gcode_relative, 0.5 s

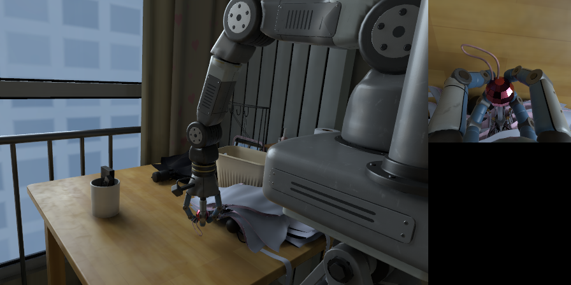R 407 23 49, -1 -5 -100, 78 -63 2, 18, tips 0 -17 122, 17 0 122, 0 15 122, -15 0 122. Camera -141 492 427, 73 -65 -23, -65 -76 7

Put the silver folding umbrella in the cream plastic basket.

G91 G1 X0.7 Y-8.4 Z91.9 A0.0 B0.0 C0.0 S5.7
M100 (thumb) 0.0 1.1 0.4
M100 (middle) 0.0 1.3 0.2
M100 (ring) -0.4 0.0 1.2
